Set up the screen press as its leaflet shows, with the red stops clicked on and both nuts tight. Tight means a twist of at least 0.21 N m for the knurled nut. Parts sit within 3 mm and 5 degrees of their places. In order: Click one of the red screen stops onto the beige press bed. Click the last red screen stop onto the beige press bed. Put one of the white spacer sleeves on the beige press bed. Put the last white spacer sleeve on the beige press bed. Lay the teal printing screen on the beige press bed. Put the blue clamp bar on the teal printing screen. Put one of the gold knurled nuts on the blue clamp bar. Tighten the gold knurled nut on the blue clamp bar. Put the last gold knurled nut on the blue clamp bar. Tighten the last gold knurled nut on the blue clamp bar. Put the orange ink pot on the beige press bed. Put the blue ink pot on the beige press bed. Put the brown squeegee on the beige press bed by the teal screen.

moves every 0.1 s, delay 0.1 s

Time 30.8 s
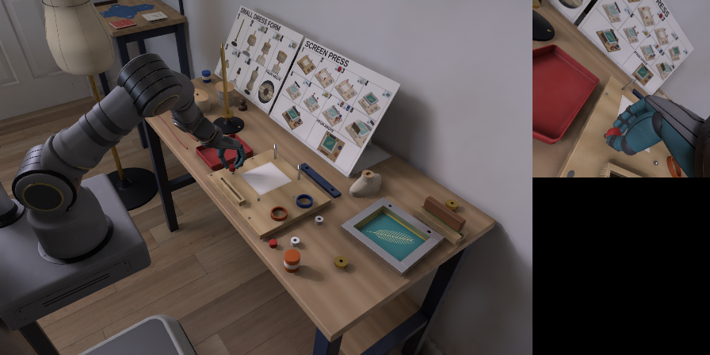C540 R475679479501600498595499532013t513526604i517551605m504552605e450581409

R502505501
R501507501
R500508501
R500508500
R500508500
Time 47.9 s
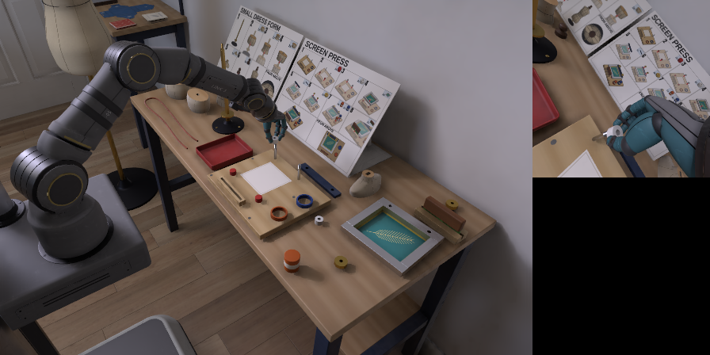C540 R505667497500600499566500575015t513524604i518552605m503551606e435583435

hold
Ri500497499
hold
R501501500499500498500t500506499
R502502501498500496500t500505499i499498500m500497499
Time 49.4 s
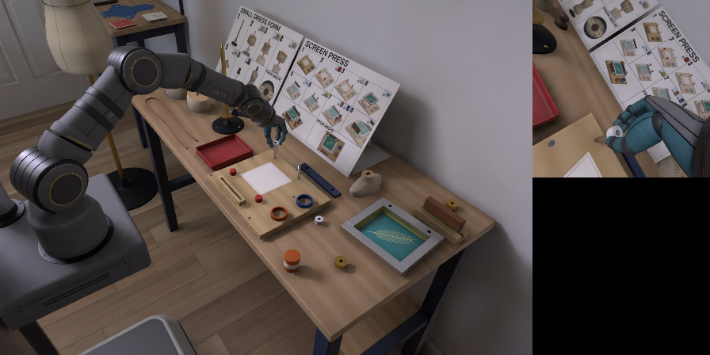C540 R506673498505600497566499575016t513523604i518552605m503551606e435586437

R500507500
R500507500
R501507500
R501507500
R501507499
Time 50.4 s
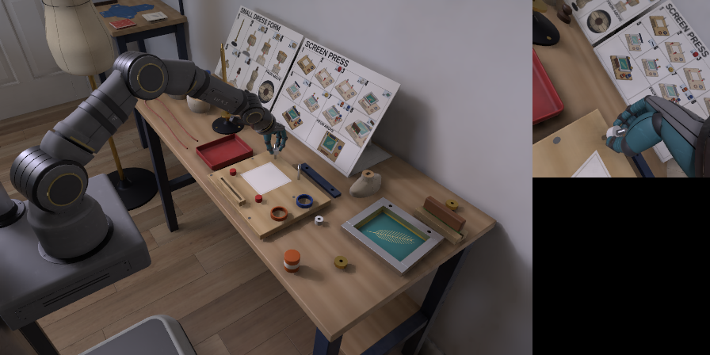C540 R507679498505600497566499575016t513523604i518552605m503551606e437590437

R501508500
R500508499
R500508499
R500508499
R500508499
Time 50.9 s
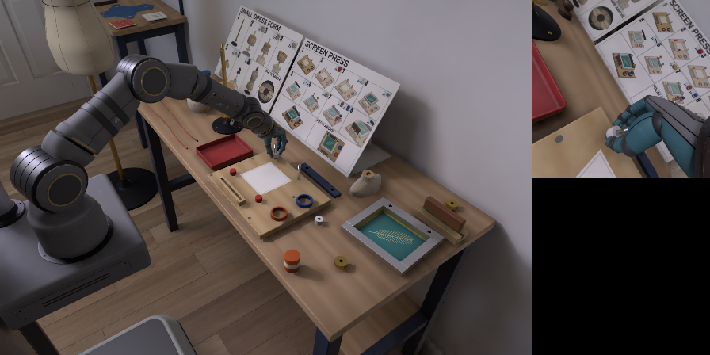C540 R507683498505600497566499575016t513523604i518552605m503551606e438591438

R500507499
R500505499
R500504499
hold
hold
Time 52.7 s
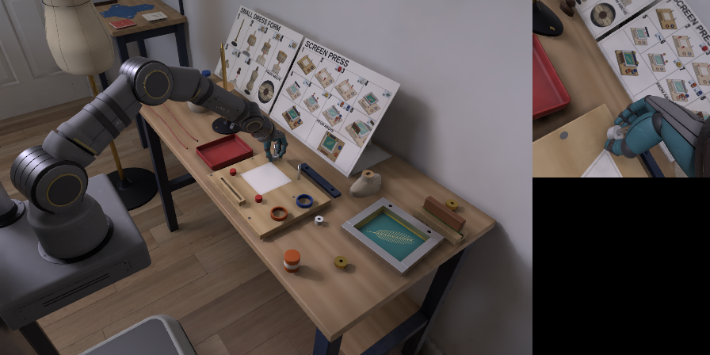C540 R506685497505600497566499575035t513515605i518561606m503563606e439592438

Rt500499500
hold
Ri500501500m500500499
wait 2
R500498500
R500496500
R499480500
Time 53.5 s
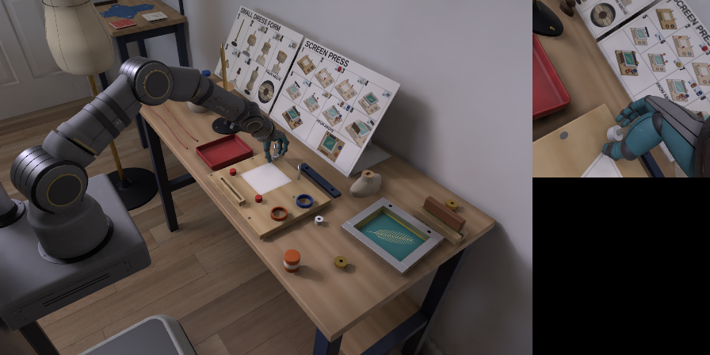C540 R506684498505600497566499575039t513513605i518564605m503565605e439592438

R499462498501500499500e486478497
R502451490506502496500
R506452479512503491500
R511464467515504488500
R514476460515504486500
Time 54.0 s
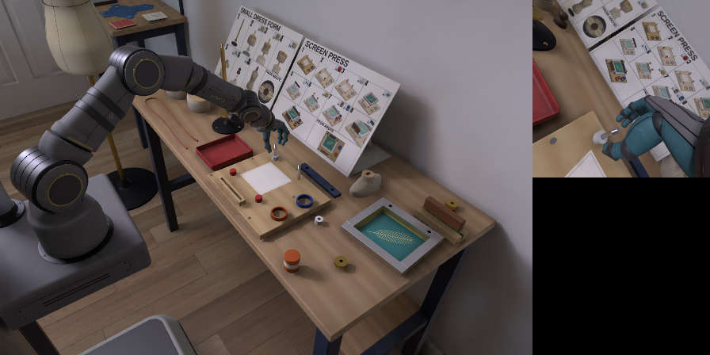C540 R508671493511599506568488573039t513513605i518564605m503565605e439581428

R516483456514505484500e542492412
R518488451514505483500
R521493446514506483500
R525499439511507486500
R528504435506507491500
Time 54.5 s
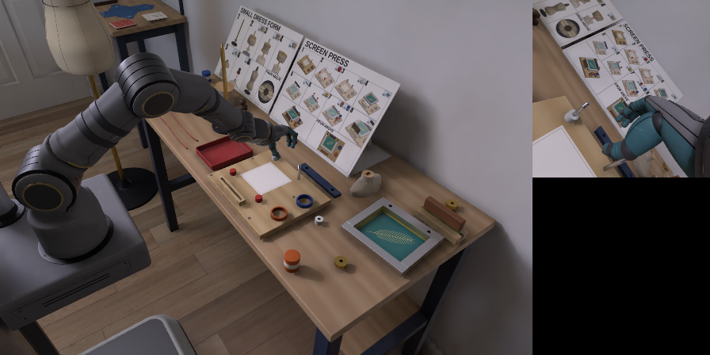C540 R514667477530593518567465565039t513513605i518564605m503565605e452581398

R531508432500508498500
R532512432495508505500
R531515436492508512500
R530518441490508517500
R527519446489507521500
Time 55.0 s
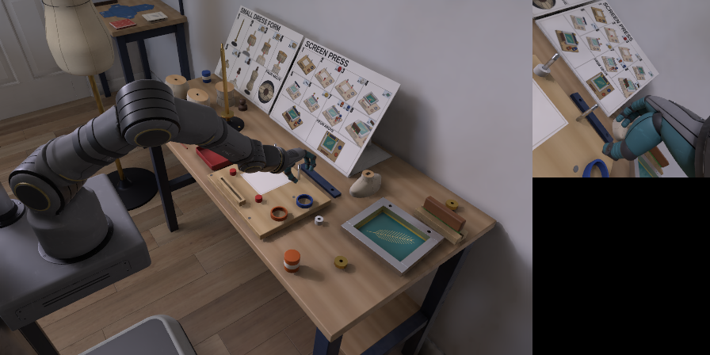C540 R527672450529595512575470558039t513513605i518564605m503565605e453582387

R524520451490506523500
R520522459491506522500
R516523468493505519500
R510517480496503513500
hold
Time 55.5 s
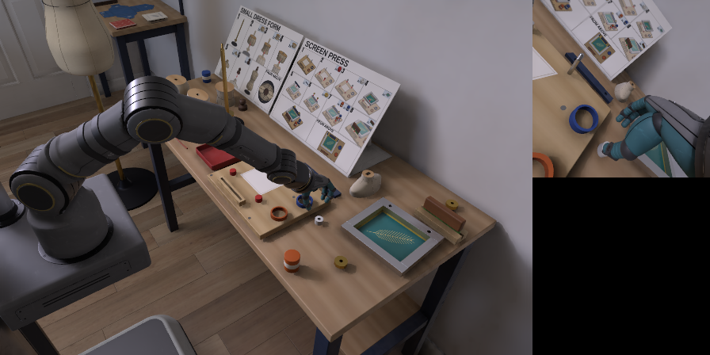C540 R533680435505600501583495555039t513514605i518564605m503565605e455585394

R502504496499501503500
hold
hold
hold
R500507499
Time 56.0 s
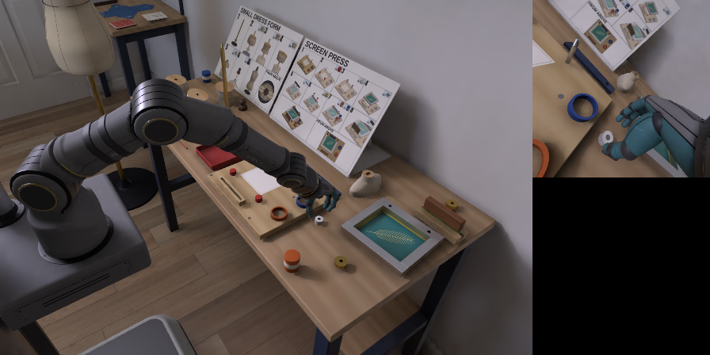C540 R533681434500600500584500554039t513514605i518564605m503565605e456586395

R499514499t500503500i500497500m500498500
R499520498t500505500i500496500m500496500
R499520498t500506500i500495500m500496500
R500514499t500505499i500495500m500496500
R500509499t500505499i500495500m500496500
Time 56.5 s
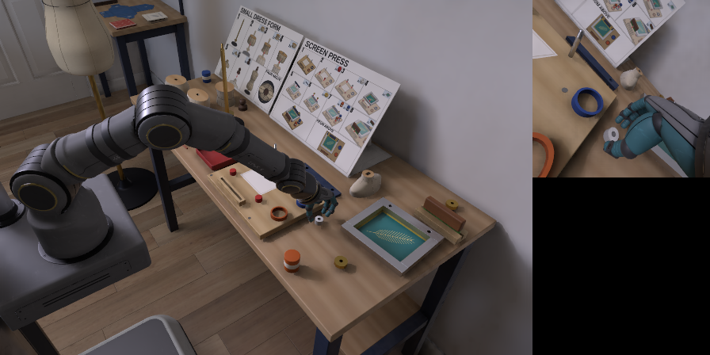C540 R533687433500600500584500554030t513518605i518560605m503561605e457589394

Rt500504500i500495500m500496500
R500502500i500495500m500496500
Rt500503500i500495500m500496500
Rt500504500i500495500m500496500
Rt500502500m500496500
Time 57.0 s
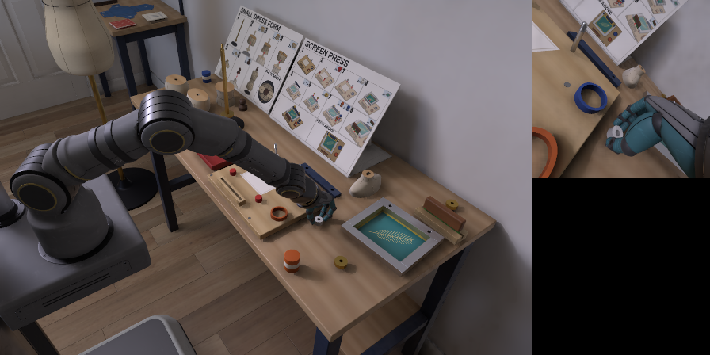C540 R533688433501600500584500554019t513523604i518553605m503555605e458590394

Rt500499500i500500499m500496500
Ri500501500m500496501
Rt500503499i500497499m500501500
R500498500t500509498i500494499m500500499
R499487502t500507499i500495499m500501499
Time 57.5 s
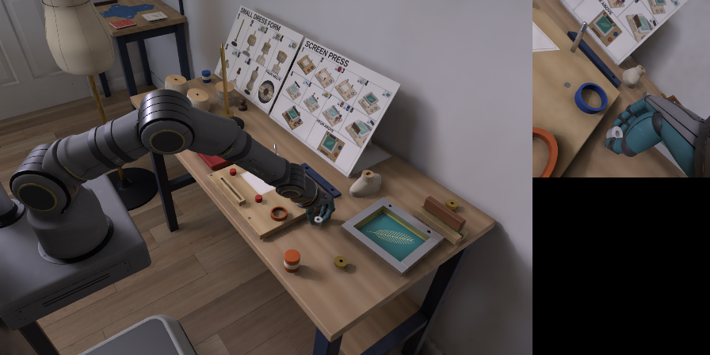C540 R533688433501600500584500554017t513523604i518552605m503553605e458590394

R498472507m500499499
R495458517t501505499
R493450528
R490453539500499500500
R488458548
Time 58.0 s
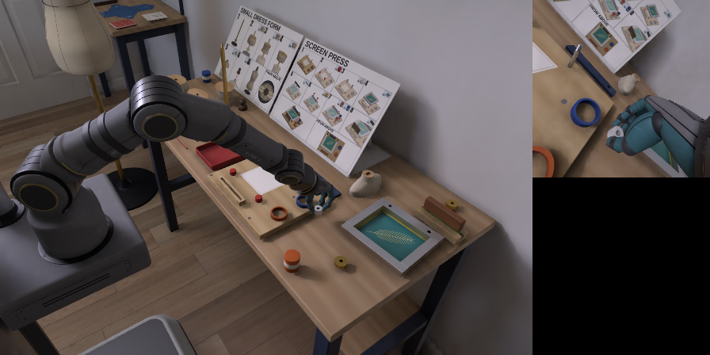C540 R532675440501600500584499554016t512524604i518552605m503553605e452582400

R486465554
R485470558
R484478561i499496499
R483487562500499500500
R484500555
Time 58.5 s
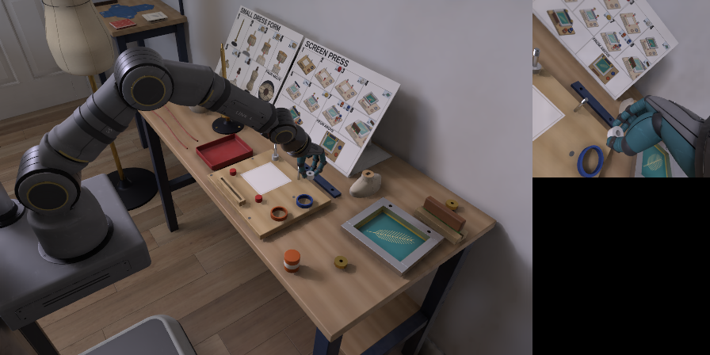C540 R526665461501600500584500555016t513524604i518552606m503553605e445578414

R486510544
R490513528
hold
hold
hold
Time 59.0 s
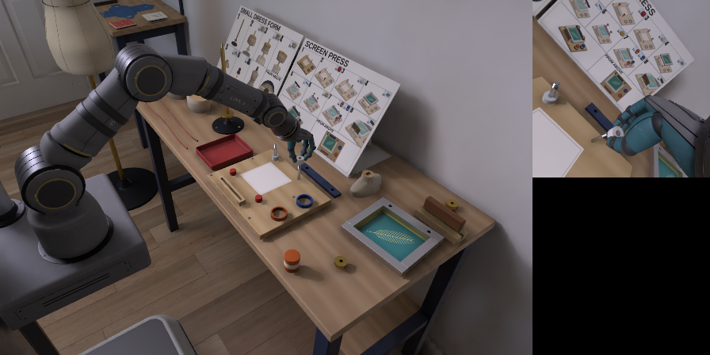C540 R522668473501600500583500555016t513524604i518552606m503553605e444581422

hold
hold
R501500500501500501500
R502500500504500503500
R502502501505500503500
R502504500505500503500
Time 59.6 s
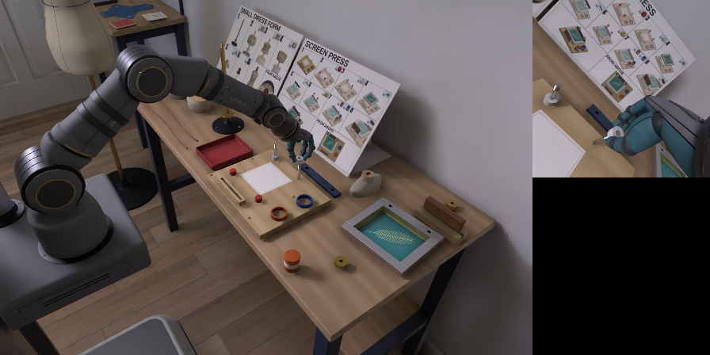C540 R523668473499600502583500555016t513524604i518552606m503553605e445581421

R501507500
R500508499
R500509500
R500508499
R501508499
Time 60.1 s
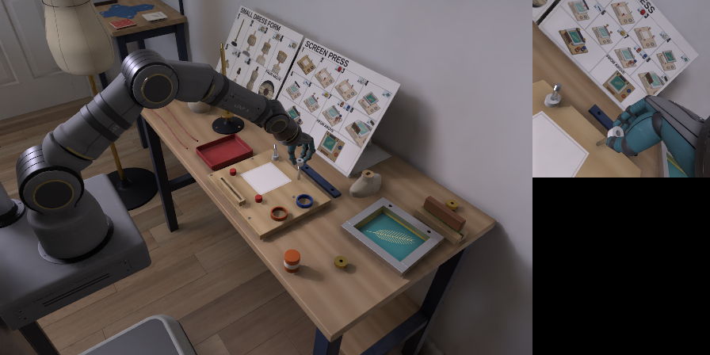C540 R523671473497600505583500555016t513524604i518552606m503553605e447583419

R501507499
R501507500
R500508500
R500508500
R499508500
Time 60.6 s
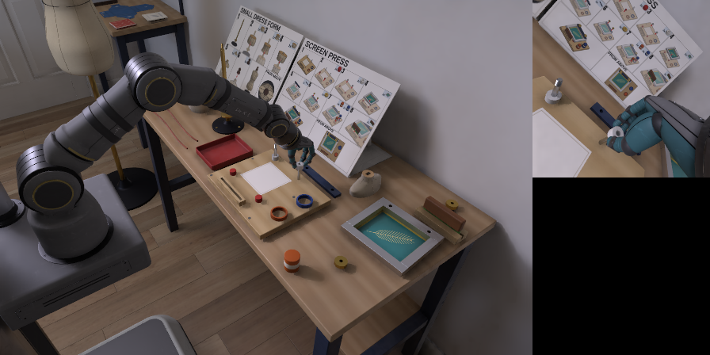C540 R523674473497600505583499555016t513524604i518552606m503553605e448584419

R499508500
R499508500
R500508499
R500508499t502504499
R501507499
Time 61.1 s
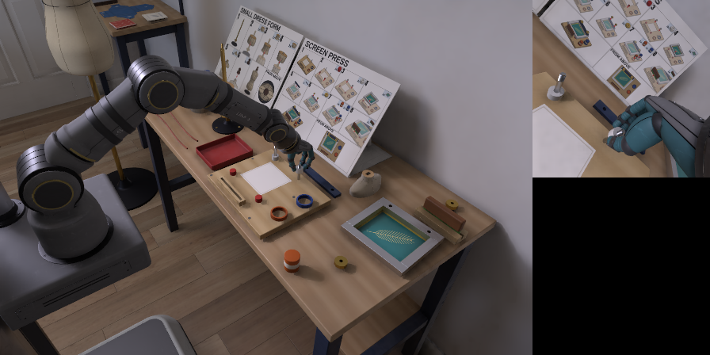C540 R523677473497600505583500555015t513525604i518551605m503553605e449586420

R501507499
R501508499t500503500
R501508499
R501509499
R501508499
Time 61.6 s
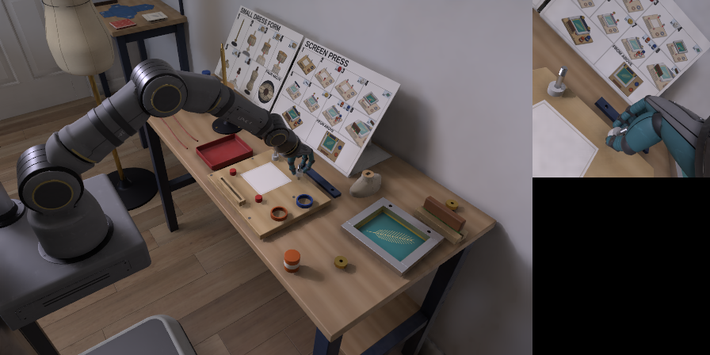C540 R523680473497600505583500555015t514524605i518551605m503553605e450588420

R500508499
R500508499
R500508499
R500507499t499504499
R500506499
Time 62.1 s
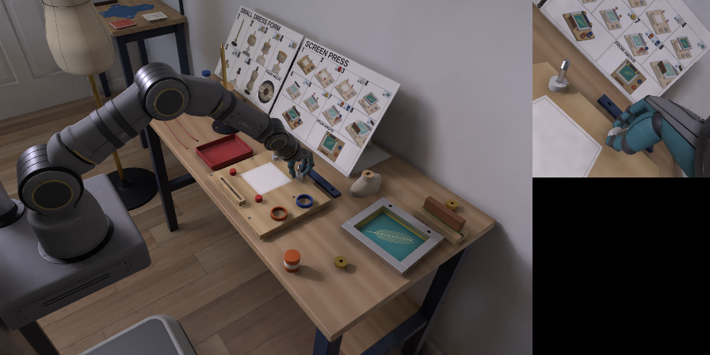C540 R523683473497600505583500555015t514524605i518551605m503553605e451589420

R500505499
hold
Rt499504499i500496499
Rt499505499
Rm500498500
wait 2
R501501500t499503499i500497499m500499500
R501500500t500501500i500499500m500500499
Rt500499500i500501500m500501500
Rt500499500i500502500m500502500
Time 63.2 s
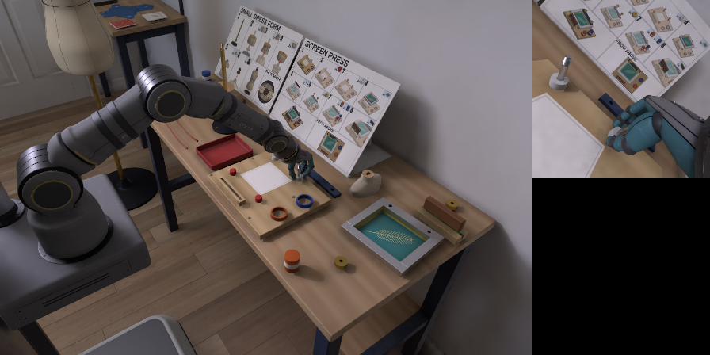C540 R523684473497600505583499555016t514524605i518551606m503553605e451590420

Rt500498500i500503500m500503500
Rt500497500i500503500m500503500
Rt500493500i500509500m500507500
Rt499491500i500511500m500509501
Rt499493500
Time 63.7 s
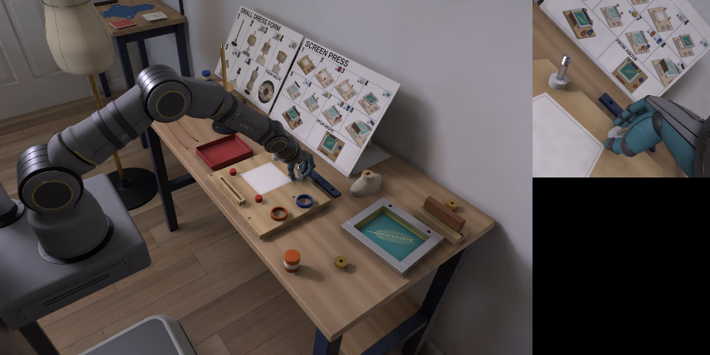C540 R523684473497600505583499555033t513516605i518561606m503562605e451590420

Rm500504500
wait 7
R500498499
R500490498
R500471498500500499500
R495454497501500496500t500501500
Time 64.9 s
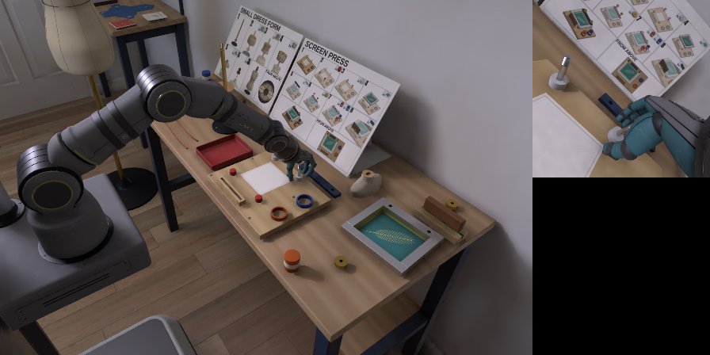C540 R523682473497600505583499555038t513514605i518564605m503565605e451589420

R482443497504500489500
R468441494506500483500i500499500m500499500
R453446491508500479500
R447451483508500476500t500501500
R451457470508500475500
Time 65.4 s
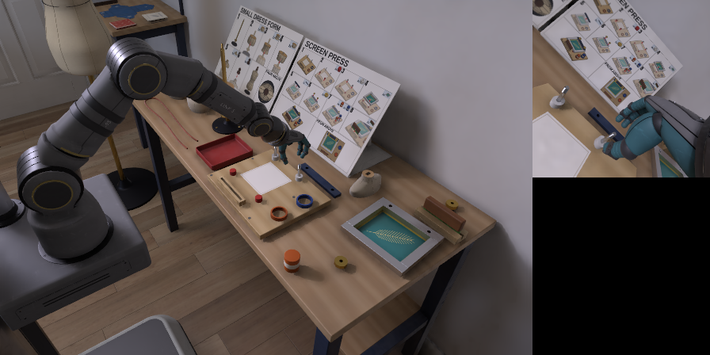C540 R513661471518598512581479554036t513515605i518563605m503564605e437570413

R466464458508499475500e467467461
R494475448508499475500e487483463
R518487448509499476500
R531501454508499478500
R530510465507499482500
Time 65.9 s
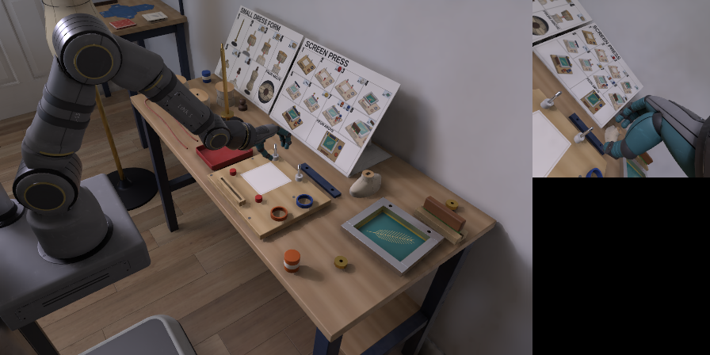C540 R509652456545587521571451551036t513515605i518563605m503564605e432563401

R521511478
hold
hold
hold
hold
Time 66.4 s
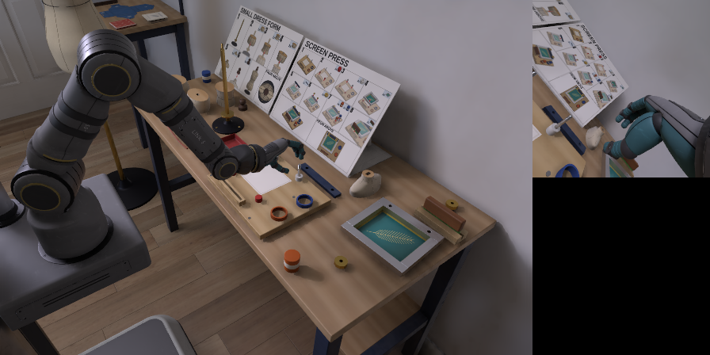C540 R516654449555579525563440549036t513515605i518563605m503564605e438567399

hold
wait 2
B505498500
B516493500
B530487500
B543481500
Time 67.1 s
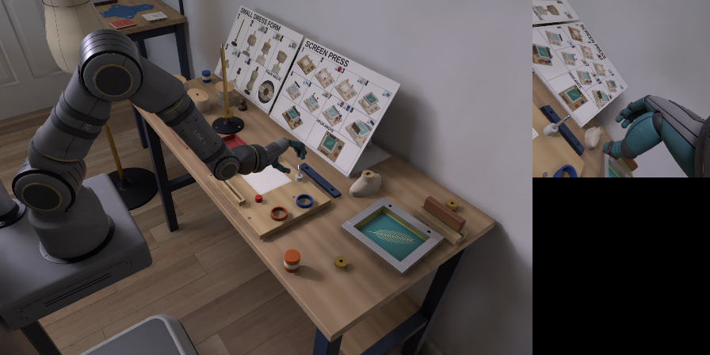C540 R521654450556579525563440549036t513515605i518563605m503564605e445567400

B552478500
B558475500
B559475500
B557476500
B550479499
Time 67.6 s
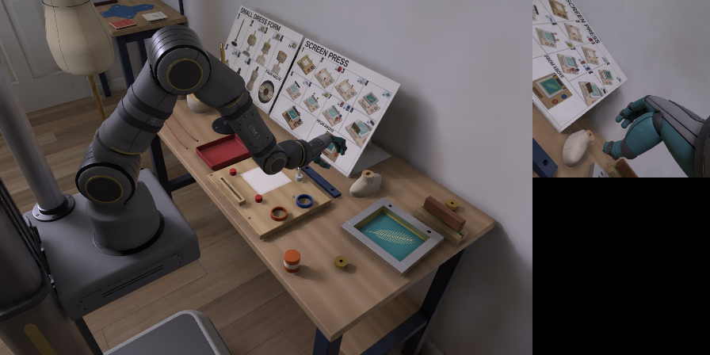C540 R549655455555579525563440549036t513515605i518563605m503564605e474567405

B540483499
B527488500
B513494500
hold
hold
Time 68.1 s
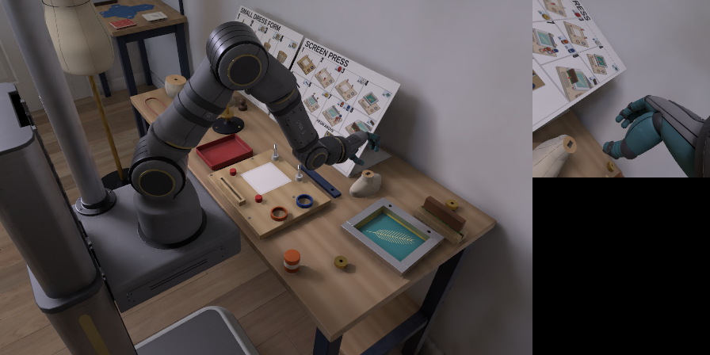C540 R565655458555579525563440549036t513515605i518563605m503564605e487567407

hold
hold
R510499502502504504500
R520497505504509507500
R531497507505514511500
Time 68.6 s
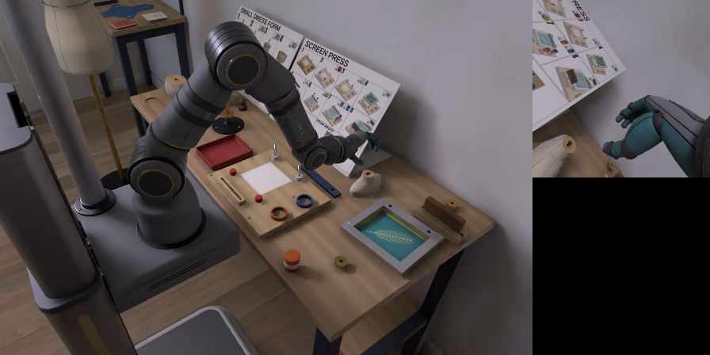C540 R566654458555580525565441548036t513515605i518563605m503564605e488567408

R538497507506517514500
R542498505506519515500
R546498501505518516500
R552500492501513517500
R556504481496506517500
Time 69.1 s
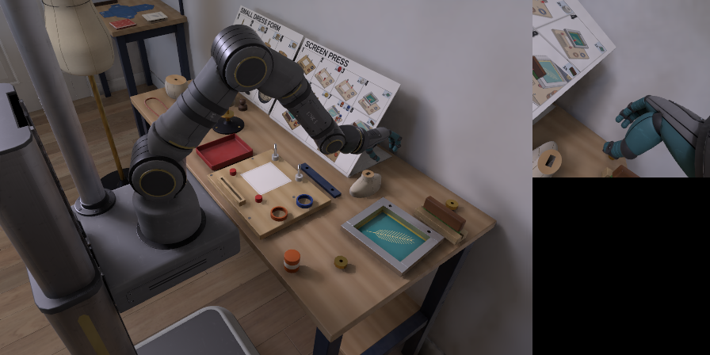C540 R582654459543588519584453526036t513515605i518563605m503564605e491571412

R549511468492498517500
R536517456489491516500
R521523448488486515500
R510528445488483514500
R502535449489482514500
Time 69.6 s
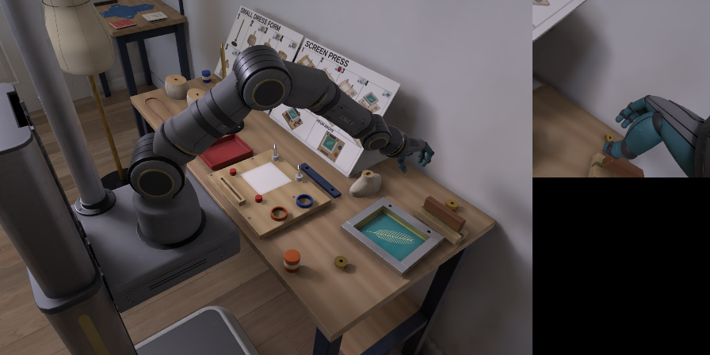C540 R594660446524597511589474537036t513515605i518563605m503564605e500580402

R497541456490481515500
R496548467491481515500
R497550477493483514500
R499539487495488510500
R500524494
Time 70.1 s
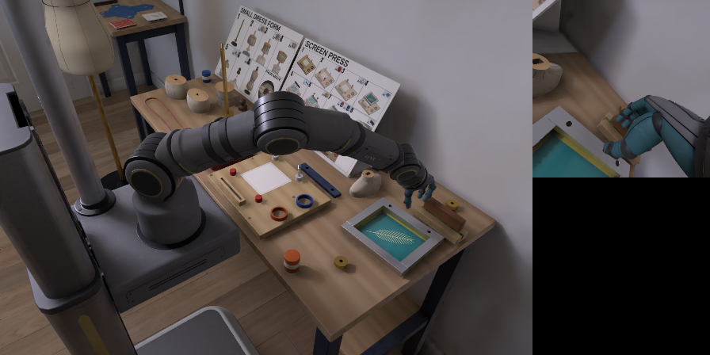C540 R593678431502600501580497560036t513515605i518563605m503564605e508594390

hold
hold
hold
hold
R499506499
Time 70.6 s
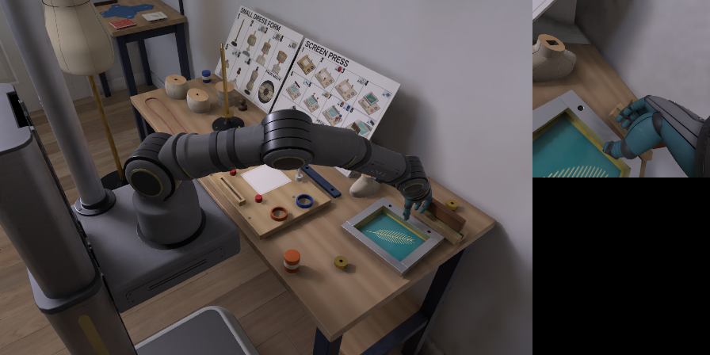C540 R593681431500600500578500562036t513515605i518563605m503564605e509597390

R499511499
R499516498
R500516499
R501513499
R500509499
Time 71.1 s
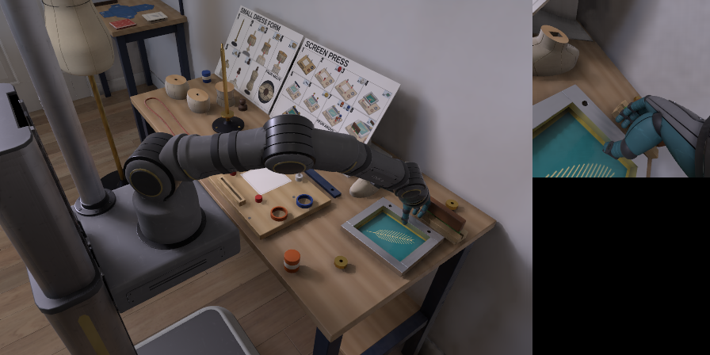C540 R593685430500600500578500562036t513515605i518563605m503564605e509600390

R498506498
R496504496
R494504494
R494504494t500501500i500499500
R496504496t500507499i499495500m501498500
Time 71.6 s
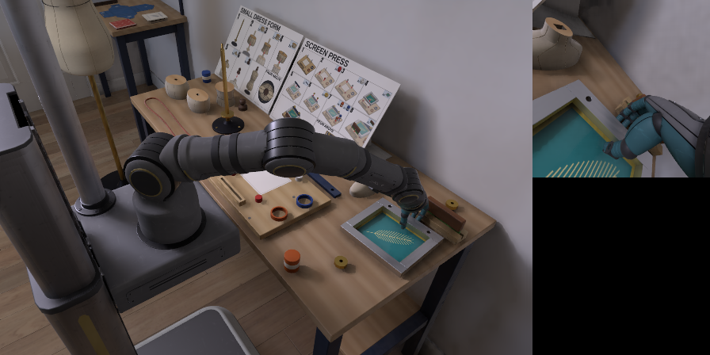C540 R591687429500600500578500562036t513515605i518564606m503564605e509600389

R499504498t501513497i499491498m501496499
R502503500t501518495i499488497m500494498
R502503501t501517495i500488497m500494499
R502501501t501516495i500488497m500494499
Rt501516495i500488497
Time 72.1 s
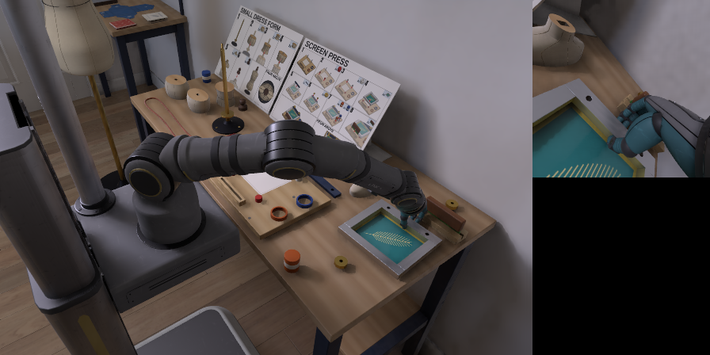C540 R591688428500600500578500562021t513524603i518558604m504558604e509601388

Rt501517495i500488497m500495499
hold
Rt501518494
Ri499488497
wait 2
R500482501
R498463502
R494443505500500501500
R488432509500501502500
